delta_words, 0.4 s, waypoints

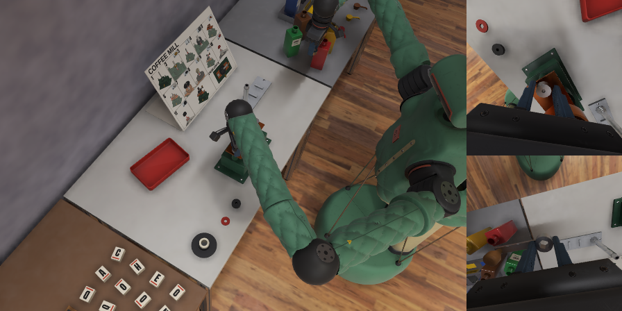R 358 1142 1160, 0 100 0, -51 0 -86, 34. L 63 1241 762, 0 100 0, -25 0 97, 34. Camera 1384, 4 86 51, 100 -4 0

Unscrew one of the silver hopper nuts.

R right 0 tipaway 0 close 33 L up 3 ccw 1 close 34
